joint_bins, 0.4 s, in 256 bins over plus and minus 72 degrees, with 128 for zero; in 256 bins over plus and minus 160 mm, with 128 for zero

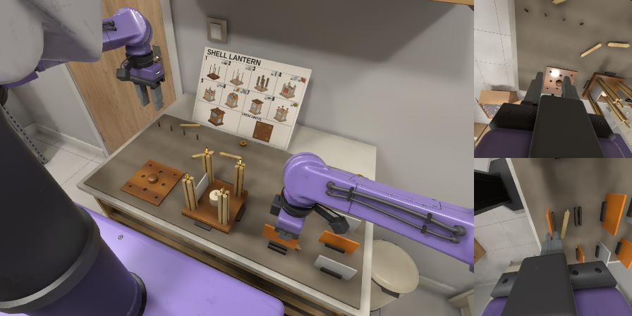R joints 130 53 61 136 -44 -92 13, 341 -150 100, 0 0 -100, 100 -1 0, 2. L joints 140 53 49 89 -25 -114 63, 520 341 218, 0 0 -100, 0 -100 0, 40. Torso joints 725. Base. Camera 39 -136 626, 65 26 -71, 40 -92 3

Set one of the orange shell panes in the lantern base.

136 108 140 105 155 117 129 0 128 128 128 128 128 128 128 109 127 128 128 128
